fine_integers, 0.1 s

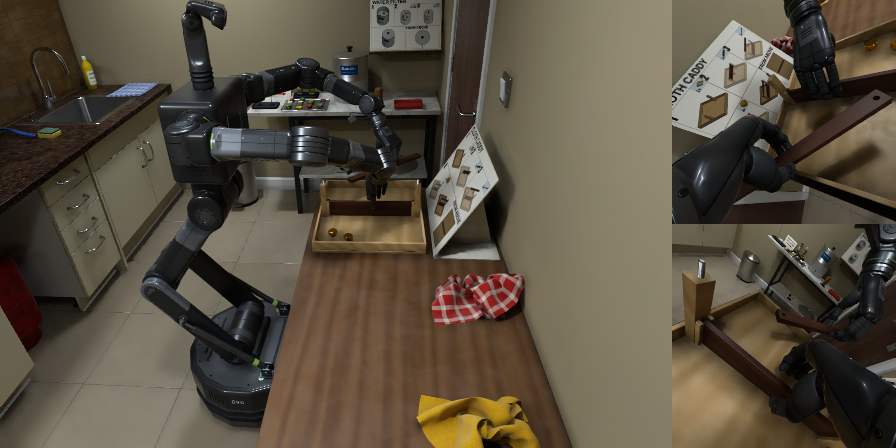R 485 57 66, -4 3 -100, -15 99 4, 41, tips 15 19 124, 21 75 125, 4 75 125, -12 76 122, -28 78 109. L 528 246 112, 0 -1 -100, -65 76 -1, 18, tips 16 -33 123, 24 -66 125, 6 -66 125, -10 -43 56, -22 -42 51. Base. Camera 540 -1289 833, -11 84 -54, 99 11 -4
48508,5746,6601,2338,-30983,-571,4087,1509,1906,12414,2147,7488,12516,406,7499,12509,-1232,7552,12164,-2784,7761,10907,52830,24601,11169,10946,-29375,131,1802,1594,-3315,12315,2364,-6622,12540,647,-6613,12504,-993,-4334,5569,-2184,-4197,5067,0,0,0

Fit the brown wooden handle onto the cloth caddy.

48397,5634,9917,2350,-30974,-571,4774,1508,1517,12414,2147,7822,12492,408,7716,12508,-1230,7770,12163,-2786,7975,10906,52837,24614,11182,10947,-29376,135,355,1881,-5820,11228,2143,-5251,12111,578,-5352,11956,-1005,-4361,5551,-2148,-4197,5067,1,-2,0
